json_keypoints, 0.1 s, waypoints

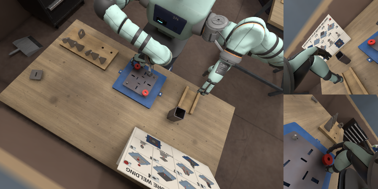R 428 -19 60, 0 0 -100, -12 -99 0, 19, tips 1 18 104, 25 63 106, 6 37 59. L 449 276 242, 0 0 -100, -99 -13 0, 68, tips 13 1 104, 17 -79 105, 3 -80 105. Base. Camera 771 111 690, -32 -5 -95, -49 87 12
{"right": {"points": [427.2, -19.5, 180.3, 430.0, 0.1, 60.3, 425.2, -38.9, 60.3], "thumb": [1.5, 18.4, 104.2], "index": [24.6, 63.2, 105.8], "middle": [5.5, 37.2, 58.9]}, "left": {"points": [448.9, 275.9, 362.1, 405.3, 270.2, 242.1, 492.5, 281.4, 242.1], "thumb": [13.1, 0.8, 104.4], "index": [17.3, -79.5, 105.1], "middle": [3.2, -79.9, 105.1]}, "base": [0.0, 0.0, 0.000]}

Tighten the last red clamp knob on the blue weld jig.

{"right": {"points": [427.2, -19.8, 180.7, 429.1, -9.3, 60.7, 426.7, -29.6, 60.6], "thumb": [0.3, 32.5, 103.8], "index": [25.8, 49.3, 104.3], "middle": [5.5, 37.2, 58.4]}, "left": {"points": [449.2, 275.6, 362.0, 405.5, 270.0, 242.1, 492.5, 281.9, 242.0], "index": [17.3, -79.7, 105.1], "middle": [3.6, -80.4, 105.4]}, "base": [0.0, 0.2, 0.001]}
